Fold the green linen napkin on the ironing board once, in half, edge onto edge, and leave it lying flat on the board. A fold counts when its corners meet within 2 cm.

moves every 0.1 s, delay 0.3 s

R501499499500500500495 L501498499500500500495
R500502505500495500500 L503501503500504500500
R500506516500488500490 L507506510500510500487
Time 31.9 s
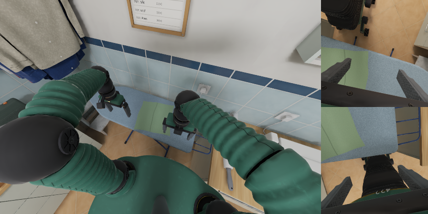C556 R521632296500600500595500468110e547541226 L441635331500600500405500532110e455541258

R500511530500480500500 L511513520500517500500
R500516540500474500491 L514518527500522500491
R500520545500471500500 L515522529500525500500
R500522545501470500491 L514523529501525500491
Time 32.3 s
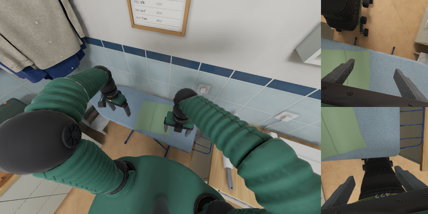C556 R520634301500600500598500479095e546542230 L443637334500600500409500541094e454541261

R500524543501469501500 L514524527501525500500
R499525542501469501491 L514525525501526500491
R500527541502469500500 L513527523501526500500
R500529540502469500490 L512529522501526500491
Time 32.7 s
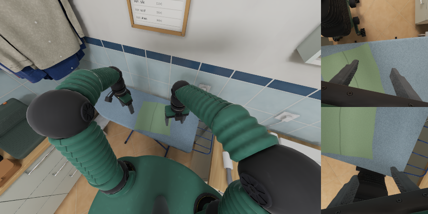C556 R520643319500600499598500521077e543546247 L449647345500600499428501570076e454544273

R499532537501469501500 L511531520501526500500
R499535534501469501495 L510533517501526500494
R500538530502469500500 L508534514501525500500
R500541525502470500500 L506535512501525499500
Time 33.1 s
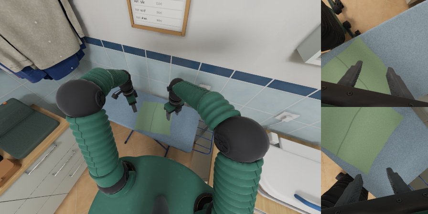C556 R520655336500600499579500561058e542556265 L454659355500600499459501591058e454550287

R500541519501472500500 L504534508501524499500
R500539513501474501500 L503531505502522500500
R500531506501479501500 L502525502502517500500
R500522502502485500500 L502518499501512500500
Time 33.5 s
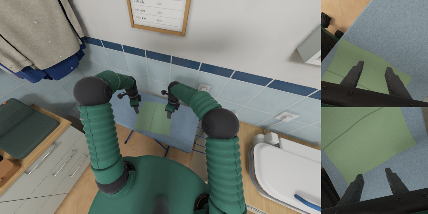C556 R520672348500600499546501589053e542569279 L457675361500600499494501600052e452557299

R500513499501491500500 L501509498501507500500
R500505498501496500500
hold
L501498499500500500500
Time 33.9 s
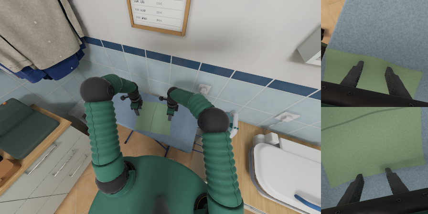C556 R520685351500600499521501598053e543578286 L458685362500600499517500599052e451563305

R501498499
hold
hold
hold
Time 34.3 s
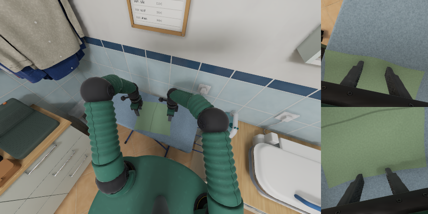C556 R520685351500600500519500598053e543579286 L458685363500600500518500598052e451563305

R501497498 L500497498
L500496498
R501497498
hold
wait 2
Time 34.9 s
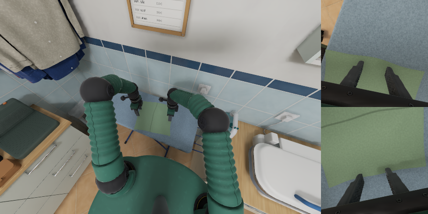C556 R520685351500600500519500598053e544579286 L458685362500600500518500598052e450563305

R499508499 L501508500500501500500
R498518499 L501518501
R499520500500501500500 L500520501
R500515500 L500515500
R501509499 L501509499
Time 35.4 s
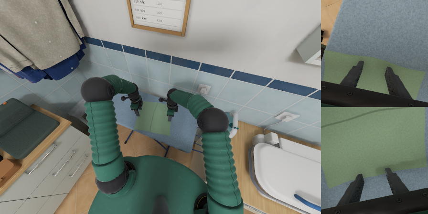C556 R519687351500600500519500598053e543579287 L458687363500600500519500598052e450564306

R501505498500500500490 L501504498501500500490
R501503498 L501502498
R501502498500500500479 L501501499500500500483
L501501499
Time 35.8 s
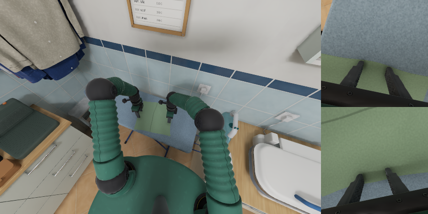C556 R519694351500600500520500598053e543583288 L458694363500600500519500598052e450568309

R501502498500500500490 L501502499500500500490
R501503498
R501503499500500500490 L500503499500500500490
R501503499500500500490 L500503499500500500490
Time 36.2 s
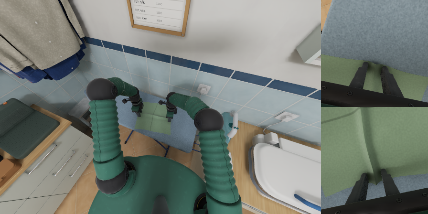C556 R519694351500600500520500598026e542584289 L458694364500600500519500598025e450568311

R501502500500500500493 L500502500500500500493
R501502500500499500493 L500501500500500500494
R501501500 L501501500500500500495
R501500500500500500495 L501500500
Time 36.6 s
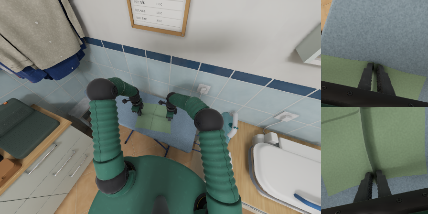C556 R519694352500600500520500598007e542584290 L458694364500600500519500598006e450569311

L501499500
R501499499 L500498500
R501497499 L500496499
R501492499 L501491499
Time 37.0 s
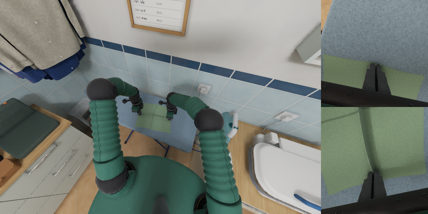C556 R519694351500600500520500598002e542584289 L458694364500600500519500598002e450568311

R501484500501500500500 L501485499
R502474502502500500500 L501474502502500500500
R503465505503500500500 L501465506504500500500
R504460510505500499500 L502460511505500499500
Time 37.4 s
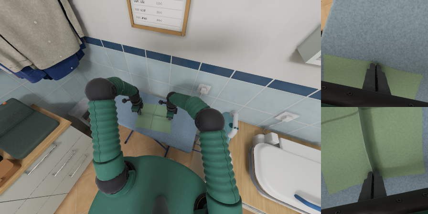C556 R519692351500600500520500598002e543583288 L458692363500600500519500598002e450567309

R505458515506500499500 L503458516505500499500
R506458521506500498500 L503458521506500499500
R507461525507500498500 L504461525507500499500
R507465527507500498500 L505465527507500499500
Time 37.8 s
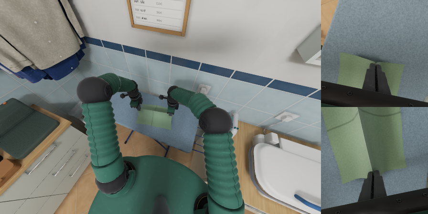C556 R520678355501600506519494598002e543576285 L458678367501600506519494598002e450561303

R507470526507500498500 L505470527507500499500
R506478522506500499500 L505477523506500499500
R505485517505500499500 L504484518505500499500
R503491509 L502491509
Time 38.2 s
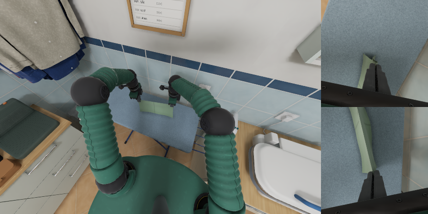C556 R522663365503599515519485597002e543573283 L460663378503599515519485597002e450558299

R502496502
hold
L500499499
hold
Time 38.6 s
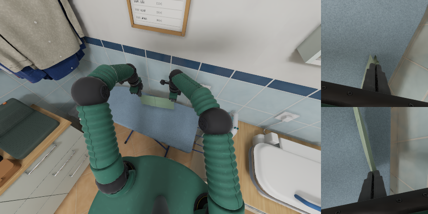C556 R524658371504598520519480596002e543575283 L462658384504598520519480596002e450558299

hold
hold
hold
hold
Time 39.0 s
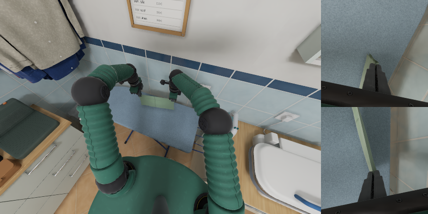C556 R524658372504598520519479596002e543575283 L462658384505598520519479596002e450558299

hold
hold
hold
hold
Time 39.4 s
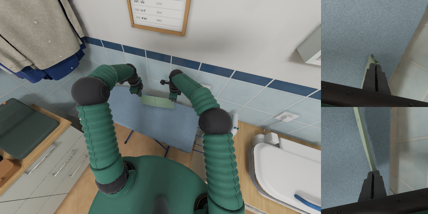C556 R524658372504598520519479596002e543575284 L462658384505598520519479596002e450558299

hold
Re506504503
Re512506505
Re515508506
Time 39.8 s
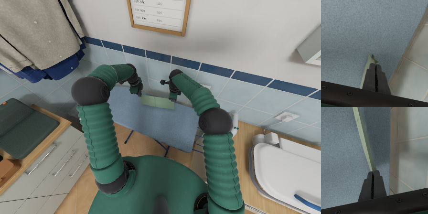C556 R524658372504598520519479596002e543575283 L462658384505598520519479596002e450558299

Re515508506
Re515509506
Re515511507
R501500497e515510505 L499500497
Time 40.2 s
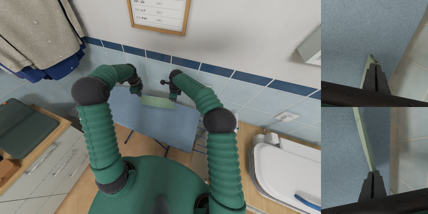C556 R524658371504598520519480596002e547576285 L462658384505598520519479596002e450558299

R499507490502500500500e513499499 L498506490502500500500
R497515481504500499500e511487491 L496515481504500500500
R496524472506500498500 L495524472507500499500
R495530465508500498500 L493530466508500499500
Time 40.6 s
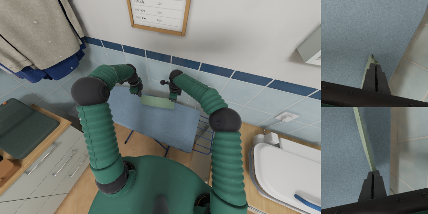C556 R523659370504598521519479596002e554579286 L461659383505598521519479596002e450557298

R494534463508500499500 L493533463508500499500
R494535463507500499500 L493534464508500499500
R495535463507500499500 L493534464508500498500
R495533463508500498500 L493533463508500498500
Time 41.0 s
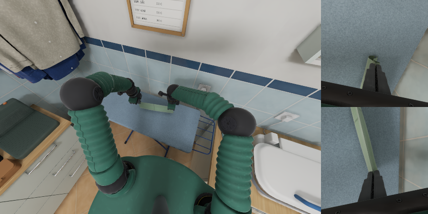C556 R521670360506595530518469593002e556572281 L459670373506595529519470594002e449554294

R494529463507501498500e470492491 L493529464507500499500
R495524465506501498500e471496493 L493524467507500499500
R497517471505500499500e479498496 L496517473505500500500
R498511479e489500499 L497510479504500500500
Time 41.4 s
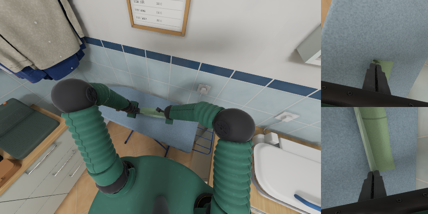C556 R518684346508591540517459590002e548565276 L456684358509591540518459590002e445553292

R499505488502500500500e497502501 L499504488
L500501495
hold
hold
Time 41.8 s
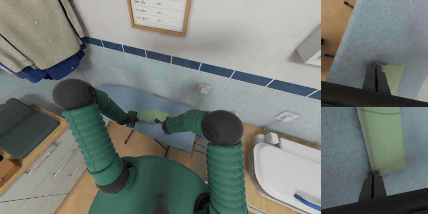C556 R517691336509589545517454587002e540564274 L454691348509588546517453587002e443555295

hold
R501498498500501500514 L500497498500500500514
R501497497500501500524 L500496497500500500524
R500496495 L500495495
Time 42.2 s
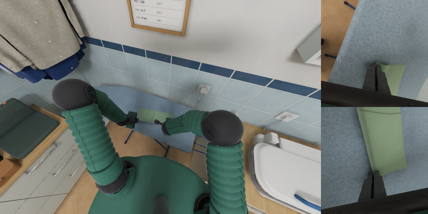C556 R516691336509588546517453587002e540564274 L454691348509588546517453587002e442556295

R499495493500499500509 L499495493500500500510
R498492490497499500500 L499492490498500501500
R499488488494500501510 L499488489495500501510
R500479488492501501500 L498479488491500502500
